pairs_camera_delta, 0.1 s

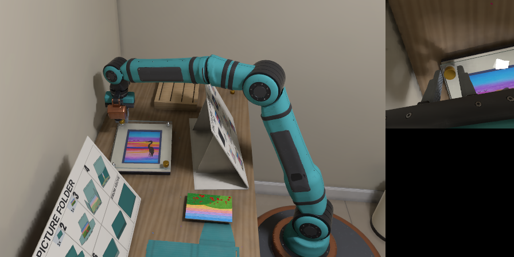R -289 -38 1572, -4 79 61, 100 2 4, 29. Base. Camera 1001, 4 -79 -61

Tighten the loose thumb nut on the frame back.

position x=+1 y=+0 z=+0 rotation rx=+1.3 ry=-24.8 rz=-19.4 grip=+7 | base forward=+0 left=+0 turn_left=+0.0
